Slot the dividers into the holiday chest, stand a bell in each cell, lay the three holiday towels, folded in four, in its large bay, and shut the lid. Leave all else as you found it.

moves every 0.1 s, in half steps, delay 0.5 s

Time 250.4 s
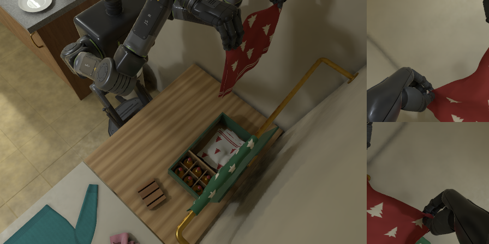C565 R543624369548577458566437459000t514543623i522554626m504554625r488546619l473550609e461650354 L582623412549577458450564559000t520455622i523443626m504452623r488451620l472449610e558678453

hold
hold
hold
hold
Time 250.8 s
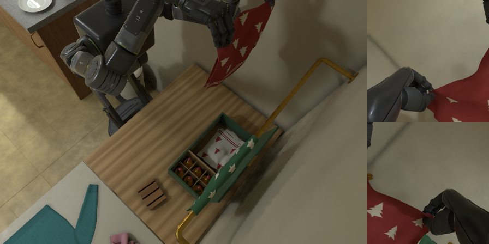C565 R539625371548577458566437459000t514543623i522554626m504554625r488546619l473550609e457647353 L578624415549577458451564559000t520455622i523443626m504452623r488451620l472449610e558678453

hold
R495496503
hold
hold
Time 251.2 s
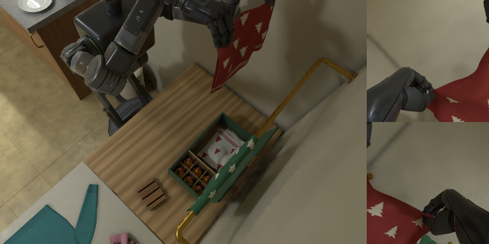C565 R539625371548577459566437459000t514543623i522554626m504554625r488546619l473550609e457647353 L579624415548577458450564559000t520455622i523443626m504452623r488451620l472449610e558678453

hold
hold
hold
hold
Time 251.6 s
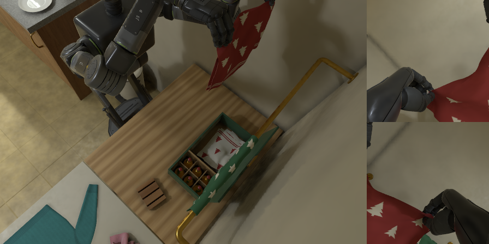C565 R539625371548577459566437459000t514543623i522554626m504554625r488546619l473550609e457647353 L578624415549577458450564559000t520455622i523443626m504452623r488451620l472449610e558678453

hold
hold
hold
hold
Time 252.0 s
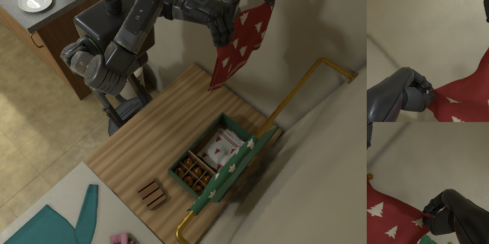C565 R539625371548577459566437459000t514543623i522554626m504554625r488546619l473550609e457647353 L579624415548577458450564559000t520455622i523443626m504452623r488451620l472449610e558678453

hold
hold
hold
hold
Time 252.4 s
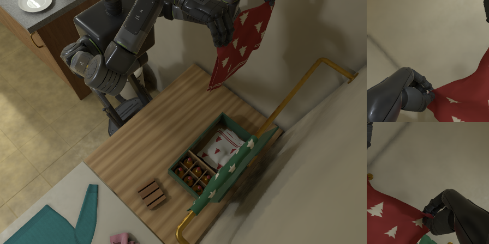C565 R539625371548577459566437459000t514543623i522554626m504554625r488546619l473550609e457647353 L579624415548577458450564559000t520455622i523443626m504452623r488451620l472449610e558678453

hold
hold
hold
hold
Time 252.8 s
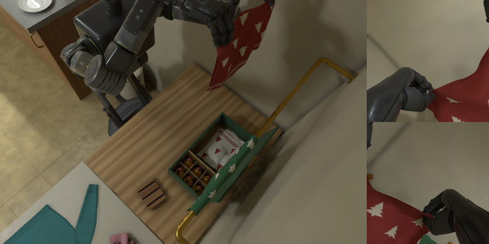C565 R539625371548577459566437459000t514543623i522554626m504554625r488546619l473550609e457647353 L578624415548577458450564559000t520455622i523443626m504452623r488451620l472449610e558678453

hold
hold
hold
hold
hold
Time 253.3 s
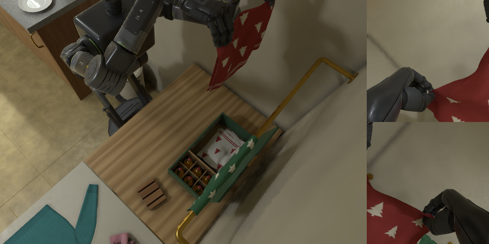C565 R539625371548577459566437459000t514543623i522554626m504554625r488546619l473550609e457647353 L578624415548577458450564559000t520455622i523443626m504452623r488451620l472449610e558678453

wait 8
B494496500
B484489500
L487494500 B472480500
B462473500
B454468500
L484494500499500498500 B450466500
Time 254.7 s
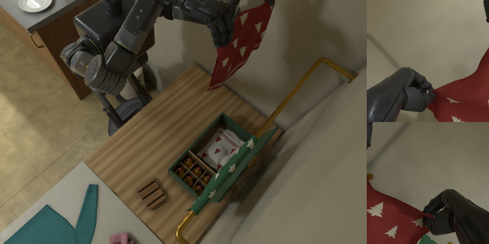C565 R539625371548577459566437459000t514543623i522554626m504554625r488546619l473550609e456647354 L579624415548577458450564559000t520455622i523443626m504452623r488451620l472449610e557678453

B452467500
B457470500
R517504498 B464475500
B475483500
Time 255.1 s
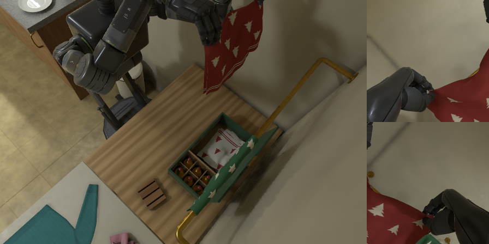C565 R523625373548577459566437459000t514543623i522554626m504554625r488546619l473550609e437647355 L563624416548577458450564559000t520455622i523443626m504451623r488451620l472449610e538677455

B487491500
hold
hold
hold
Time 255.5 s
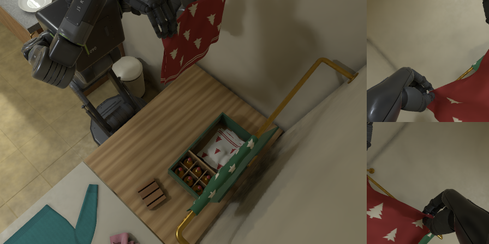C565 R497625376548577459566437459000t514543623i522554626m504554625r488546619l473550609e415647358 L536623419549576458451564559000t520455622i523443626m504452623r488451620l472449610e516678458

hold
hold
R485496501 L485494501
R493498499 L493496499
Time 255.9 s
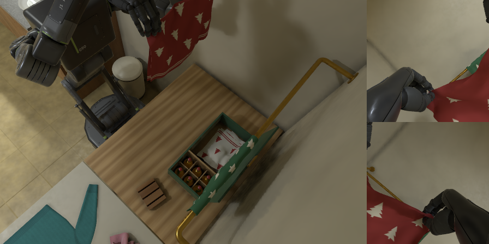C565 R491625376548577459566437459000t514543623i522554626m504554625r488546619l473550609e411647358 L531623419549576458451564559000t520455622i523443626m504452623r488451620l472449610e512678458

hold
hold
hold
hold
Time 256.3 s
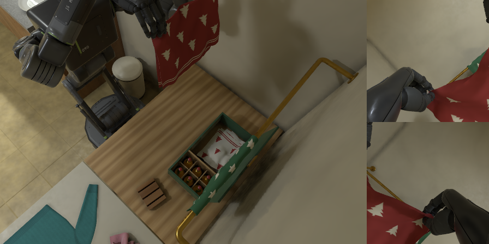C565 R493625376548577459566437459000t514543623i522554626m504554625r488546619l473550609e411647358 L532624420549576458451564559000t520455622i523443626m504452623r488451620l472449610e512678458

R488516500500504500500e489498492 L493516495500504500500
R482536496501506502500e481498485 L491536487501506502500
R481558494503510501500e486510478 L494556476503510501500e512554509
R480570493503512501500e495522478 L493568470503512501500e520562528
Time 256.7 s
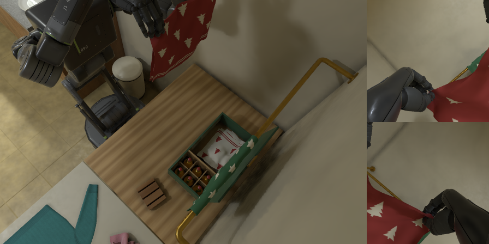C565 R493625376548578459566437459000t514543623i522554626m504554625r488546619l473550609e411647358 L532624419549577458450564559000t520455622i523443626m504452623r488451620l472449610e512678458

R480576493504514503500e500526479 L496576468504514503500e522568540
R480574493504514503500e493516483 L495578471504514503500e519564544
R475576495504514503500e481500485 L494578472502514504500e516564550
R473578496504514503500e476488490 L493578474502514504500e510566540
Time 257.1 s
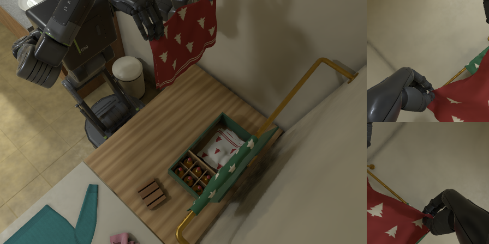C565 R491630376546578457565438457000t514543623i522554626m504554625r488546619l473550609e408648356 L532629418547577457452563560000t520455622i523443626m504452623r488451620l472449610e513685458

R475578495504514503500e477484496 L491578475504516503500e500570525
R478576494504514503500e480482502 L493576474503516501500
R477578492502514504500e482480505 L495576473502514504500
R477576492502514504500e487480509 L496574472502514504500
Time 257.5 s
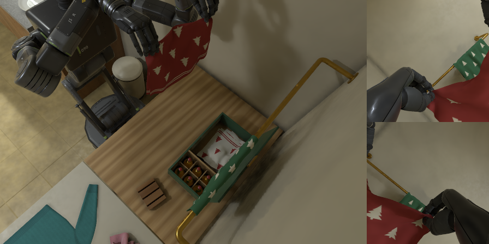C565 R488647374541579455561439449000t514543623i522554626m504554625r488546619l473550609e406651352 L531646411542579454457561566000t520455622i523443626m504452623r488451620l472449610e518698467

R476576493504514503500e491478512 L495574473504514503500
R476578493504514503500e494478515 L493574474503514501500l500501500
R475574491504514503500e496478518 L492570473503514501500
R474572487504514503500e497480520 L494570467502512504500
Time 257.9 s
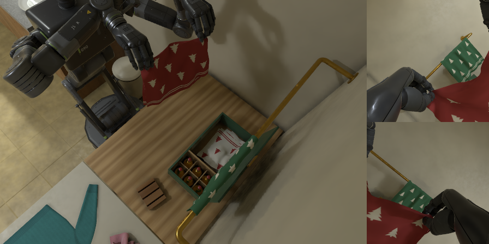C565 R483664373536581453556441442000t514543623i522554626m504554625r488546619l473550609e402648351 L530662405536580452464559572000t520455622i524443626m505452623r488451620l472449610e517713471

R474568482502512504500e497478520 L491568459502512504500
R477564478503512505500e504490511 L489564454503512501500
R479560475502512504500e508500502 L484560450503512501500
R479560470504510503500e505500504 L482560446503512501500
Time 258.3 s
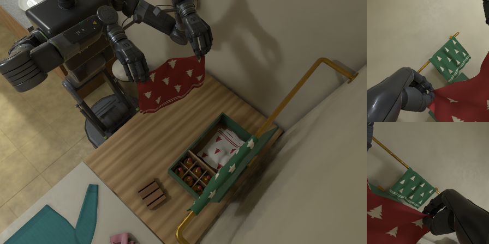C565 R478681371530582451551443435000t514543623i522554626m504554625r488546619l473550609e400643354 L529679400529582450470557576000t520455622i524443626m505452623r488451620l472449610e513726474

R476554468504510503500e501504497 L482556442501512502500
R473552467502510504500e502514487 L480552443501512502500
R473554467502510504500 L480552443502512504500
R474556469502510504500 L483554443504512503500
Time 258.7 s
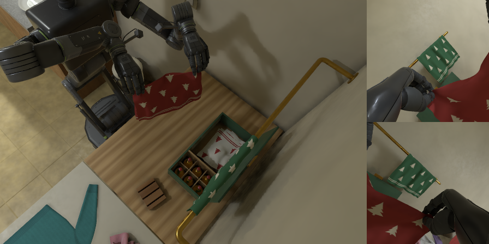C565 R473695368523584450546446430000t514543623i522554626m504554625r488546619l473550609e401641357 L527693391523583450476555580000t520455622i524443626m505452623r488451620l472450610e508735473

R474556469502510504500 L482556442503512501500
R475554470502510504500 L483556443501510502500
R477554469502510504500e507526483 L480556443501510502500
R477554469502510504500e508526485 L482556442501512502500
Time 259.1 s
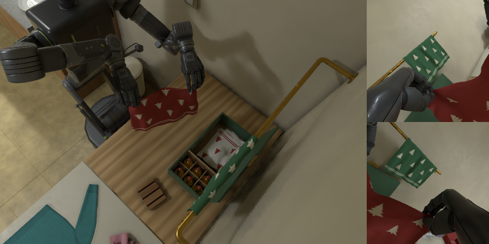C565 R468707361518585450542448426000t514543623i522554626m504554625r488546619l473550609e401644355 L523705379517584449482554583000t520455622i524443626m505452623r488451620l472450610e503741469

R479554470502510504500e509530484 L485554442501512502500e496498489
R480556472502510504500e511534483 L488554445501510502500e505490493
R481560474502508504500e511538483 L490556453503510501500e510486497
R483562477504506503500e508550477 L489560458503508501500e503494496
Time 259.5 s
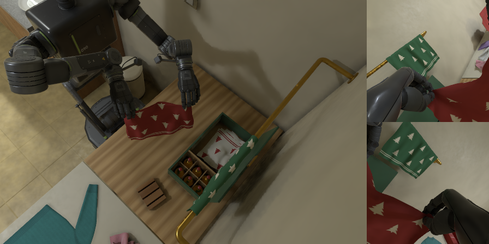C565 R463720354512586451538450422000t514543623i522554626m504554625r488546619l473550609e403650350 L520718366512586450488551585000t520454622i524443626m505452623r488451620l472450610e499744465

R487560480503506501500e507552476 L491560466503506501500e500498496
R489554483503504501500e509544484 L493554474e504496500
R494544489 L496542484500502500500e504496503
R498528496 L500530496500502500500
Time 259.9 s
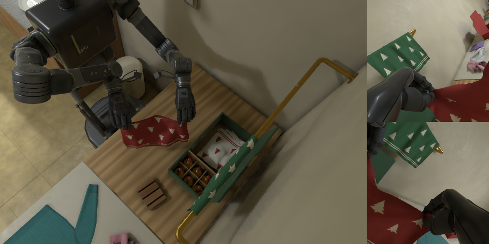C565 R459732348507587451533452419000t514543623i522554626m504554625r488546619l473550609e405657347 L516730354507587450495550586000t520454622i524443626m505452623r488451620l472450610e498743463

R499514503 L498518501
R499504503 L499504503500500500500
hold
hold
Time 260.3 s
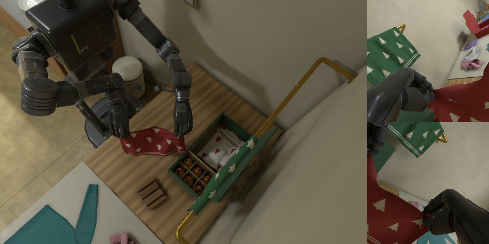C565 R456744344504588453531455417000t514543623i522554626m504554625r488546619l473550609e406666343 L515742347504588452498548588000t520454622i524443626m505452623r488451620l472450609e499742463

hold
hold
hold
R502498504 L501496502
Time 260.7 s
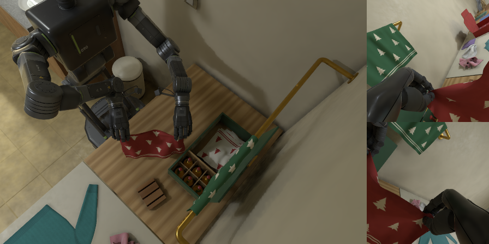C565 R456747344504588453531454417000t514543623i522554626m504554625r488546619l473550609e407667343 L515746347504588452499548588000t520454622i524443626m505452623r488451620l472450610e499743463

R504498503 L504496503
hold
L499498503
hold
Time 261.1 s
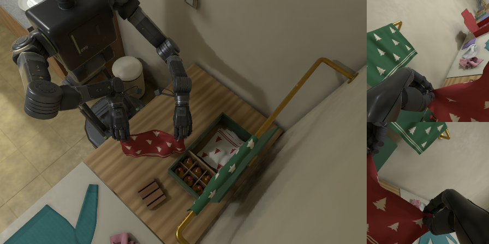C565 R456747344504588453531455417000t514543623i522554626m504554625r488546619l473550609e407667343 L515746347504588452498548588000t520454622i524443626m505452623r488451620l472450610e499743463

hold
hold
hold
hold
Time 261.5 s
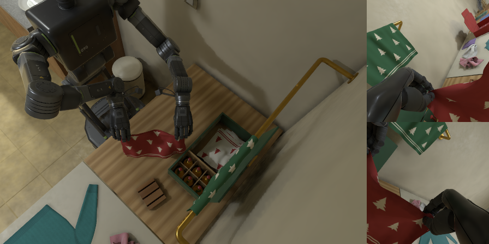C565 R457747344504588453531455417000t514543623i522554626m504554625r488546619l473550609e407667343 L515746347504588452498548588000t520454622i524443626m505452623r488451620l472450610e499742463

hold
hold
hold
R497508504 L500510504
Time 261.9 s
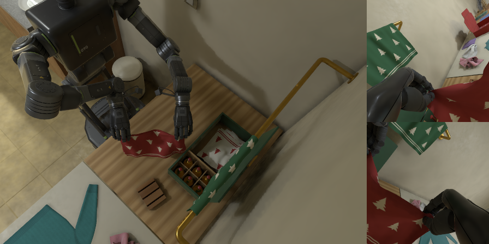C565 R457747344504588453531455417000t514543623i522554626m504554625r488546619l473550609e407667343 L515746347504588452498548588000t520454622i524443626m505452623r488451620l472450610e499742463

R495522507 L503524510
R494532515 L504536520
R495536523 L504538528
R494538531e532530512 L502540533501500502500
R495536537502500499500 L499538537
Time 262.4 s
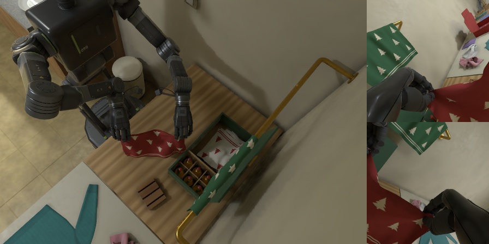C565 R457748344504588453531455417000t514543623i522554626m504554625r488546619l473550609e408668343 L515746347504588452498548588000t520454622i524443626m505452623r488451620l472450610e499743463

R495532541 L498534542
R493532545e529548512 L495532546
R493532545e521562505 L495532546
R494534544501500502500e524556510 L494534544
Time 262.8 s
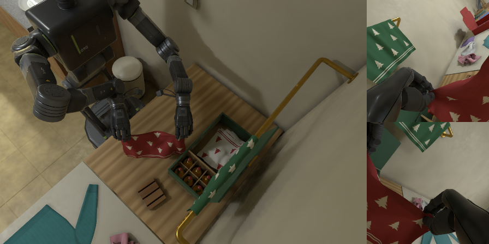C565 R456756348504588453531455417000t514543623i522554626m504554625r488546619l473550609e413674344 L516755352503588453498548588000t520454622i524443626m505452623r488451620l472450610e498747469

R494534544503500501500 L495536541503500501500
R496532543 L497532540
R492540543 L494542544
R493536542 L492536543
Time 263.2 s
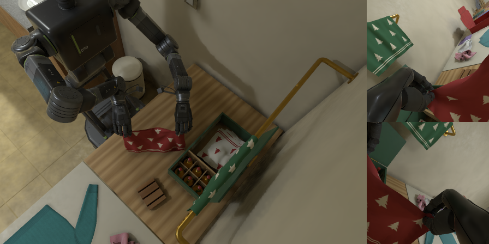C565 R455763357504589454531455416000t514543623i522554626m504554625r488546619l473550609e418684346 L516762361503588453498547588000t520454622i524443626m505452623r488451620l472450610e497752478

R494538544503500501500e529536532 L492536543503500501500
R496538543e532528537 L494534540
R493538542e530528538 L495536541
R492536541502500499500e525530539 L495534541502500499500
